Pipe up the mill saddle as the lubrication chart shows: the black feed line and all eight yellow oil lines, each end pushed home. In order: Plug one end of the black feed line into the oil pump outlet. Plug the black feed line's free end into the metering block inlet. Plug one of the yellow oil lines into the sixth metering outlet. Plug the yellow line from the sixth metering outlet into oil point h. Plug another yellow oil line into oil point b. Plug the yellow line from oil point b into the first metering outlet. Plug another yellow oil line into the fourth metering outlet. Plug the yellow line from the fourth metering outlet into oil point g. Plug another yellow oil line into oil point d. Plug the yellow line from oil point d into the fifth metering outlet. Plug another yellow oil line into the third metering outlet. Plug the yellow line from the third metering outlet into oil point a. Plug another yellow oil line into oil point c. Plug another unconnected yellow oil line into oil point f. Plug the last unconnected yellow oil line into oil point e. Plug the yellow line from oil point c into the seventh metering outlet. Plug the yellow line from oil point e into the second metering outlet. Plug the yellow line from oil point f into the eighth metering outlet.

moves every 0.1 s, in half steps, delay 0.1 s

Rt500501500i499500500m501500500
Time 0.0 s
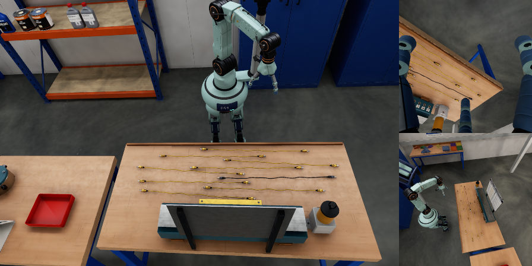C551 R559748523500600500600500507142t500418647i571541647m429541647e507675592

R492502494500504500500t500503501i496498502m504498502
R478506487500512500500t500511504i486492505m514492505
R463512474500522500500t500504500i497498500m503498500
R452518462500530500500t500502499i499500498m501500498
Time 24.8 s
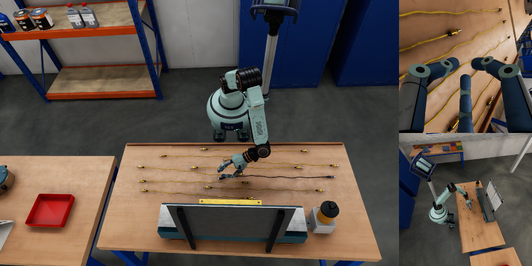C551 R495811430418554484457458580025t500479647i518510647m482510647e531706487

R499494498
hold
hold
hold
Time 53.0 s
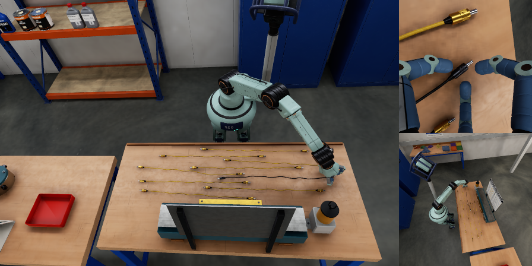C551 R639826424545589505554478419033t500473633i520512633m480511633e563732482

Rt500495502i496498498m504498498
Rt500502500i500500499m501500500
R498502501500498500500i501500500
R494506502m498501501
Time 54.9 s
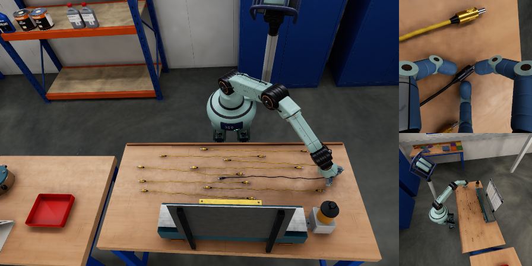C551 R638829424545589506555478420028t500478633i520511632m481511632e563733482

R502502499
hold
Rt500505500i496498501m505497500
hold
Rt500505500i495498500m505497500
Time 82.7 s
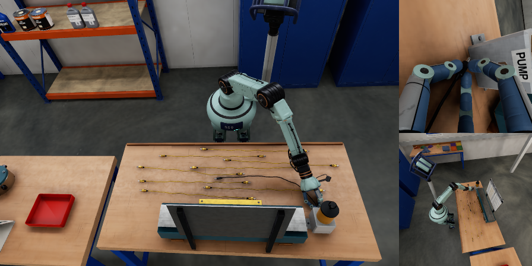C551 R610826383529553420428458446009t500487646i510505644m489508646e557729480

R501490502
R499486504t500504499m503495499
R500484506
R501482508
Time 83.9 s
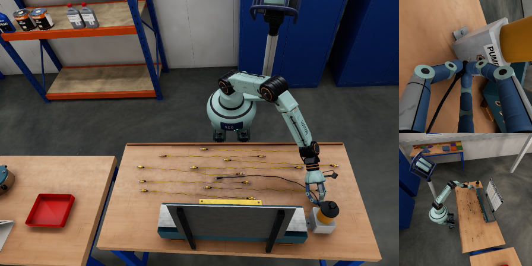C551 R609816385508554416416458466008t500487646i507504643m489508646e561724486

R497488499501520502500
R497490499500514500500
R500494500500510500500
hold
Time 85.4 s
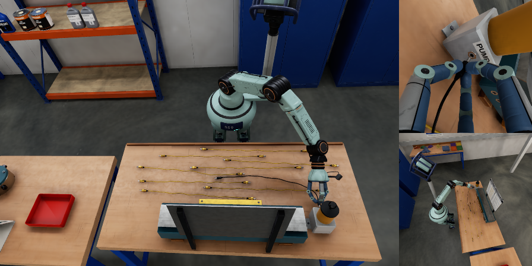C551 R608813384494554416412458479008t500487646i507504643m489508646e565725487

R500502494
R500500494
hold
R499500498
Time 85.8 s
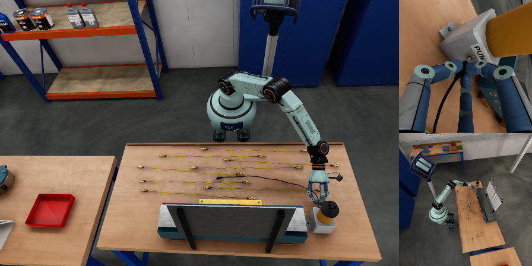C551 R608813383493554416412458480008t500487646i507504643m489508646e565727487

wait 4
R499502498
R501502496
hold
hold
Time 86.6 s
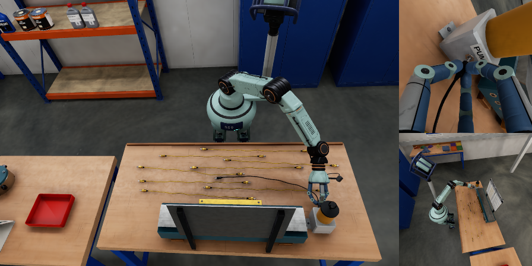C551 R608813382493554416412458480008t500487646i507504643m489508646e565727487

hold
R499500498
R499502498m502494498
R499502498
hold
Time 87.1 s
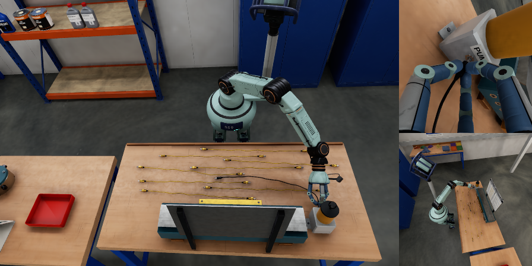C551 R608813382493554416412458480008t500487646i507504643m488507646e565727486

hold
hold
R502498499
hold
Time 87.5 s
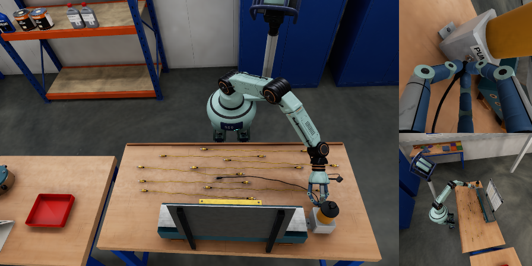C551 R608813382494554416412458480008t500487646i507504643m488507646e565727486

R502498495
hold
R501500496
Rt500505498i499499500m506495497
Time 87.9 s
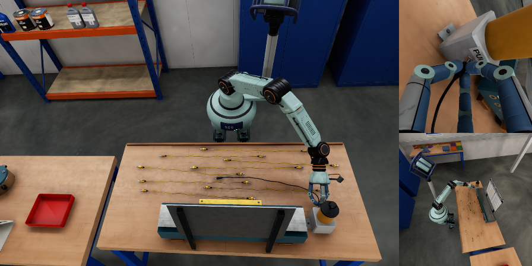C551 R608813381493554416412458480008t500487646i507504643m487506646e565728486

R499500498t500506497i498498499m508495496
Rt500507496i497498498m510494495
Rt500508496i496498497m511493494
Rt500509496i496498497m512492493
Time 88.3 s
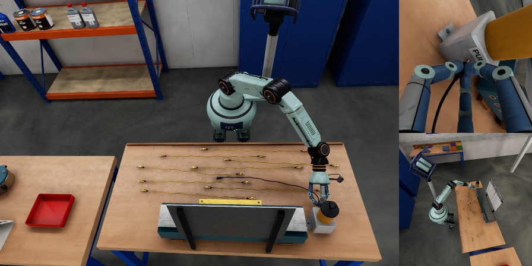C551 R608813381493554416412458480005t500488645i505503642m488507646e565728486

Ri496498498m512491493
hold
Ri498499499m511490493
Rt500507497m508492495
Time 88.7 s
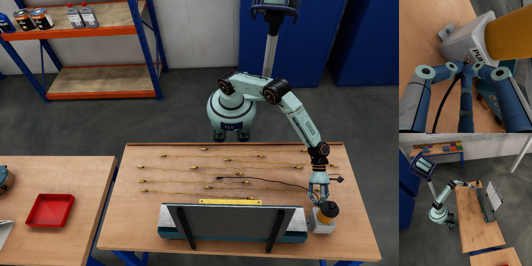C551 R608813381493554416412458480000t500490645i502502641m492506645e565728486

R500502500t500499500i503502502m500499500
Rt500491502i509505504m492505502
R500504500i511506505
R500502500
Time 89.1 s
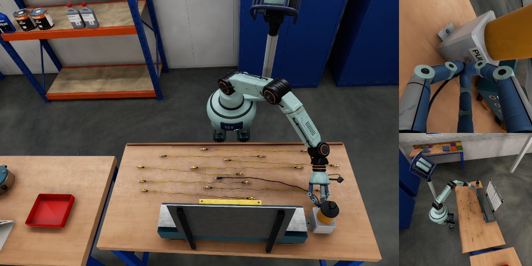C551 R608813381493554416412458480009t500486646i508505643m488507645e565728486

Ri505503502
Rt500499500i503502501
hold
hold
R500500506
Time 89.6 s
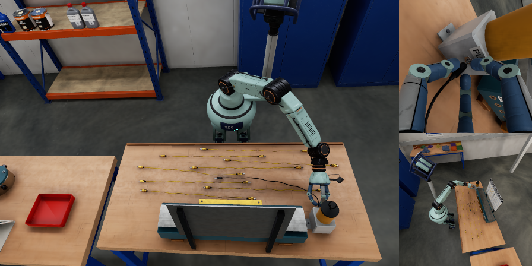C551 R608813381494554416412458480020t500482646i515509646m484509646e565728486

R499502515
R501502519
R500502517
R500500511
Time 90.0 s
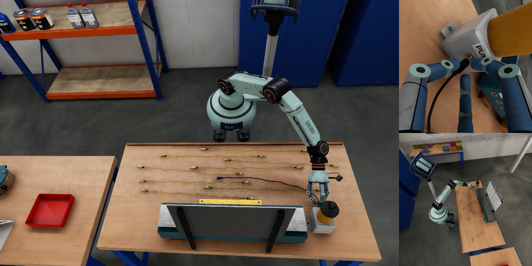C551 R608814384494554416412458480020t500482646i516509646m484509646e565726487

hold
R498500501
hold
hold
R500502500496502499500
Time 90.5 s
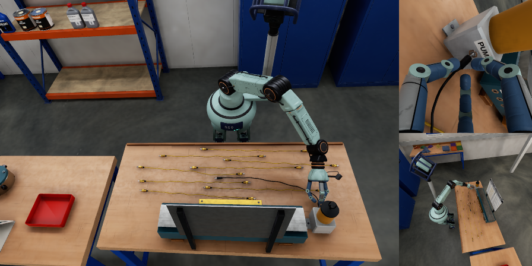C551 R608814385494554416412458480020t500482646i516509646m484509646e565726488

R502504499492504501500
R503508503488504502500
R504508505484504502500
R505508502481504501500
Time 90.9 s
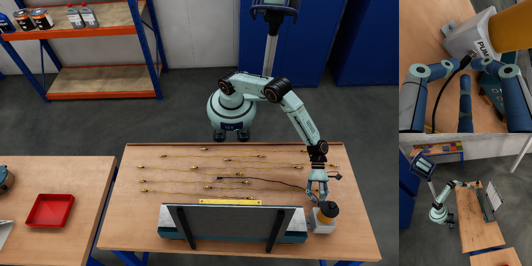C551 R608814385491549413412456484021t500482646i516509646m484509646e567728488

R504508501482506502500
R503508501482506502500
R501506502485504501500
R501504502490502502500
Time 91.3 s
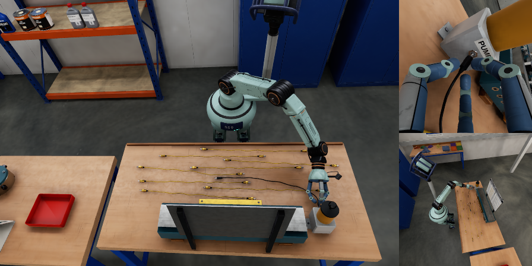C551 R608816385487537408412453493021t500482646i516509646m484509646e571733487

R501504502492502501500
R502504499
R502502499
hold
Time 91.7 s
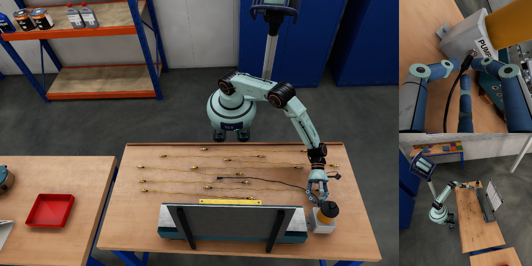C551 R609816386486531406412453497021t500482646i516509646m484509646e572736487

hold
R498502501498498501500
R497502499496496501500t500505500i496498500m504498500
R497502499496496501500
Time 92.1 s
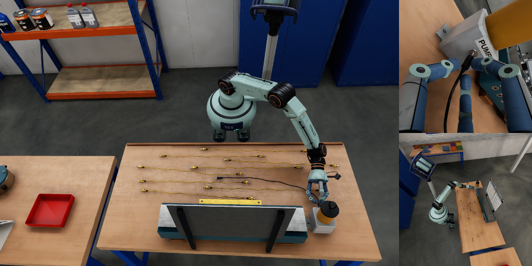C551 R609817386487530406412452497020t500482646i516509646m484509646e572736487

Rt500505500i496498500m504498500
Rt500504500i496498500m504498500
Rt500501499i498499499m502499499
Rt500505498i494496497m506496497
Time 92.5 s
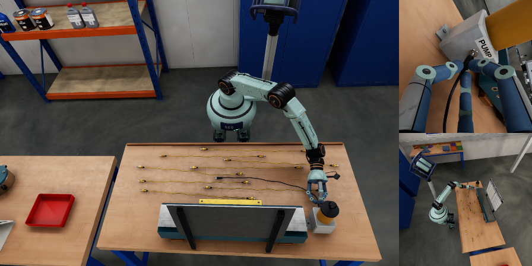C551 R608817386488529405412452496009t500488646i511507646m489507646e572736487

Rt500501499i499499499m501499499
Rt500504499i496497498m504497498
hold
Rt500501500i499499500m502499500
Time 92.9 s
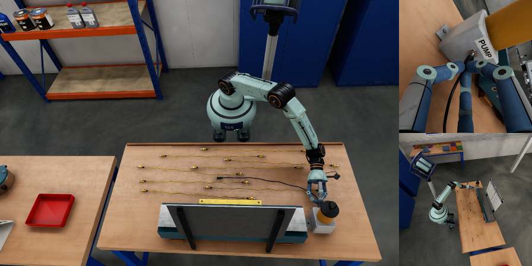C551 R608817385488529405412452496003t500491645i508505645m491505645e572736487

hold
Rt500501500i499499500m502499499
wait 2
R500498500502500499500t500502499i498499499
R500498500506498500500m502498499
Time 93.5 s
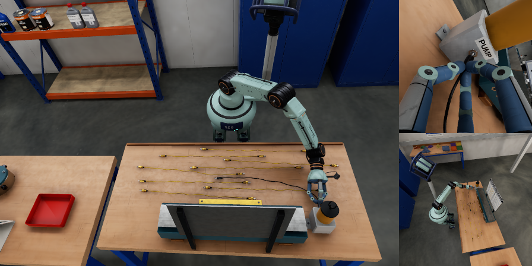C551 R608817386488529405412452496003t500491646i508504645m492505646e572736487

R500496500508496499500
R498496501510496498500
R497496499511496500500
R499496498513496500500
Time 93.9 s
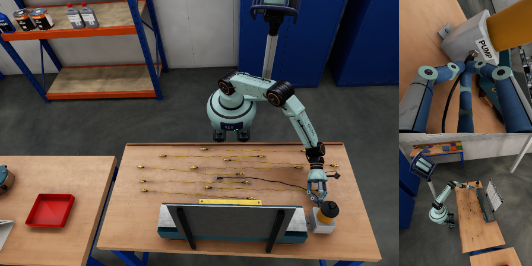C551 R608816386491535407412453491002t500491646i507504645m492505646e570733487

R499494498512498498500
R497494499510498498500
R499494498511496500500
R499496498511496500500
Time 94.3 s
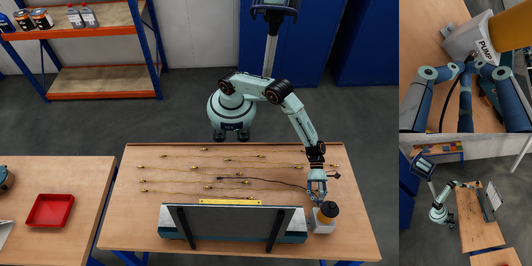C551 R608815386493543410412454485002t500491646i507504645m492505646e568729487

R499498498
R499498498504498499500
R499498498m503498499
hold
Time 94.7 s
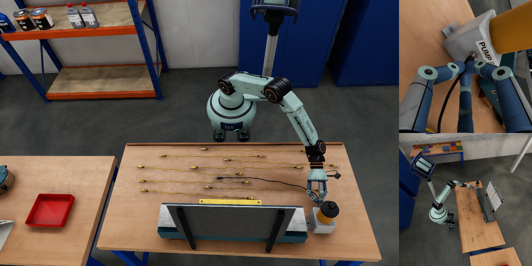C551 R608814385495547412412455482002t500491646i507504645m492505646e567727487

hold
Rm502499499
hold
R499500498
R499500496
R500500494
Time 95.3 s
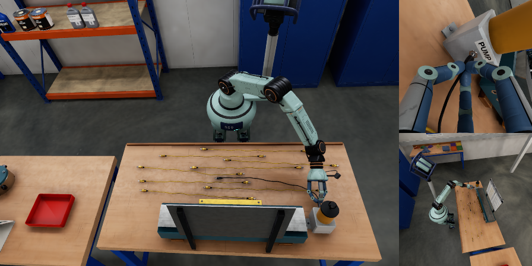C551 R608814385495547412412456482002t500491646i507504645m492505646e566727487

R499502492
Rt500503499i498499499m503498498
Ri497498499m504498498
Rt500504498i496498498m505498497
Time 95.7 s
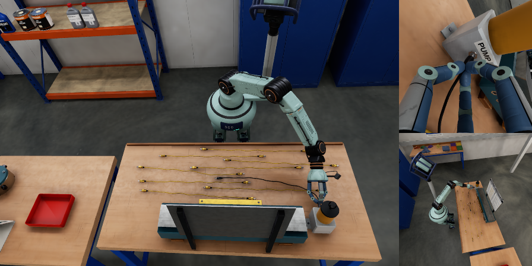C551 R608814385495547412412456482002t500491646i507504644m492504646e566727487

hold
hold
hold
R500500494
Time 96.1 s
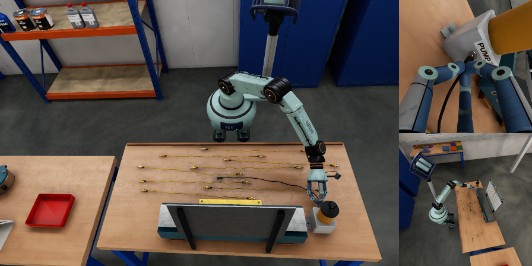C551 R608814385495547412412456482001t500491646i507504644m492504645e566727487

hold
R499500492
R498500490
hold
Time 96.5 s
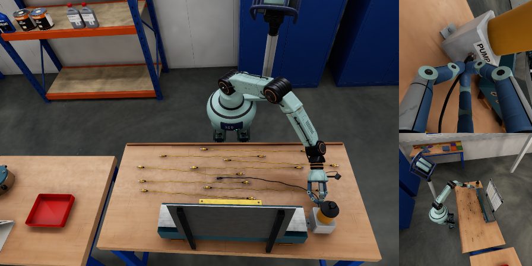C551 R608814384495547412412456482001t500491646i506504644m492504645e566728487

R500502494
R500502494
Ri497498499
hold
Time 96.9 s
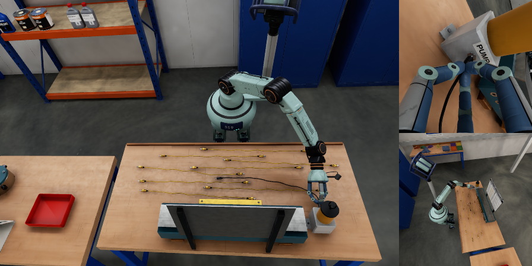C551 R608814384495547412412456482001t500491646i506504644m491504645e566728487

R499500492
R498500490
R498502488
R497502486
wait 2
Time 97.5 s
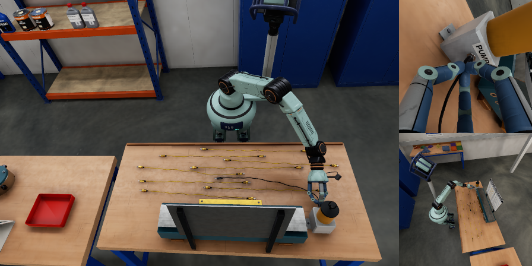C551 R608814383495547412412456481001t500491646i506503644m491503645e566728487

R499502485
R498504484
R498504482
hold
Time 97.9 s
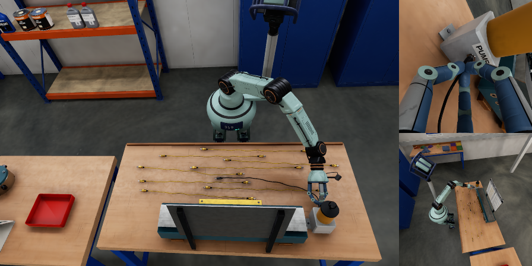C551 R608814383495547412412456481001t500491645i506503644m491503645e566728486

hold
hold
R498502494
R499502498
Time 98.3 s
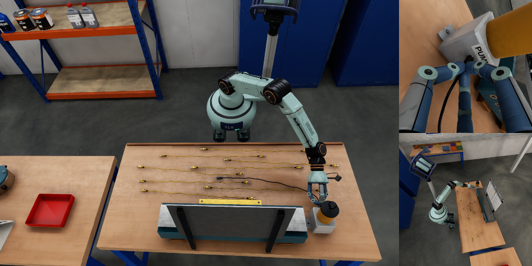C551 R608814382495547412412456481001t500491645i506503644m491503645e566729486

R498502501
R499502504
R500502506
R500502506t500503499i498499499m504499499
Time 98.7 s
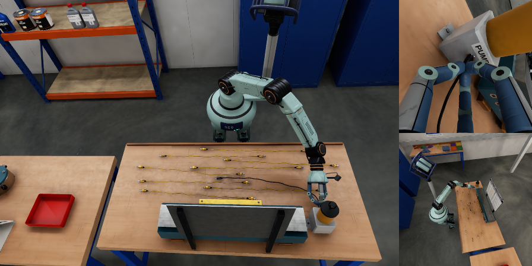C551 R607814383495547412412456482001t500491645i506504645m492504645e566728486

Ri497498498m505498498
Rt500504498
R501500504i496498498
Rt500501499i499500500m502499499
hold
Rt500498500i502501501m499501500
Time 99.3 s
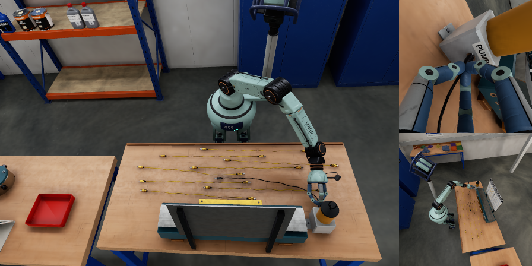C551 R607814383495547412412456482001t500492646i506504645m492504645e566728487

Rt500493500i507504501m494503500
Rt500490501i510505502m491504501
Rt500491501i509505501m492504501
hold
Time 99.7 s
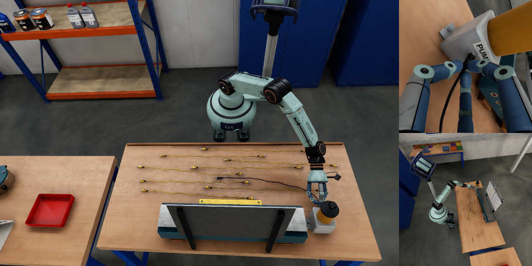C551 R608814384495547412412456482013t500485646i512507646m488507646e566728487

hold
hold
hold
hold
R499486509
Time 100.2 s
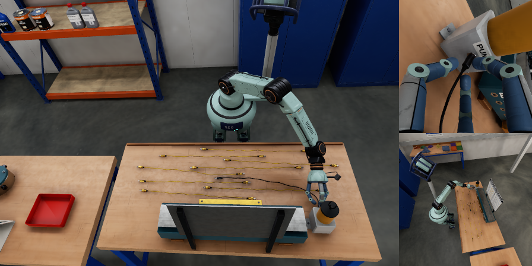C551 R608814384495547412412456482024t500480647i517510647m483510647e566728487

R497470520500502500500
R490452536502512499500
R482444545503522497500
R472450551505528496500
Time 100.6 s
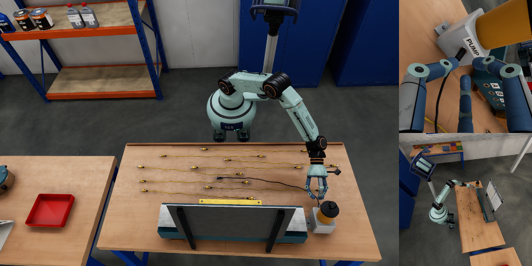C551 R606807389490548413411456486024t500480647i517510647m483510647e565722490

R458464549505530496500
R442482540505530496500
R431498532505530496500t500501500
R425506527505532496500
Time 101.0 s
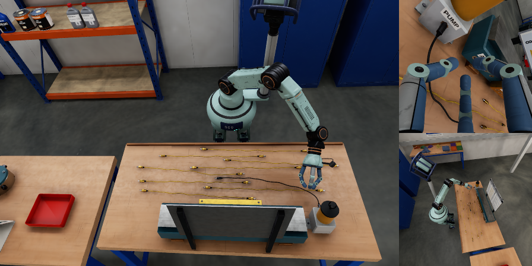C551 R595800399474551418408460504024t500480647i517510647m483510647e563713496

R424506524505532496500
R419506523505532496500
R417508524505532496500i499499500m501500500
R418508521505530496500
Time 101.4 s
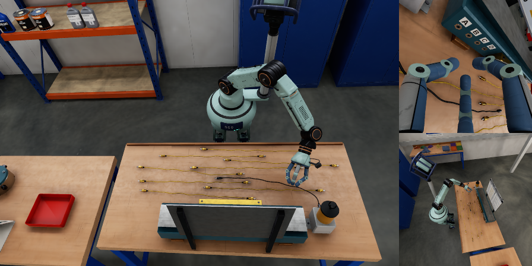C551 R578802405458555427410463523024t500481647i517510647m483510647e559710496

R421506523505530496500
R421506523505530496500
R417506524505532496500
R419506523506530498500
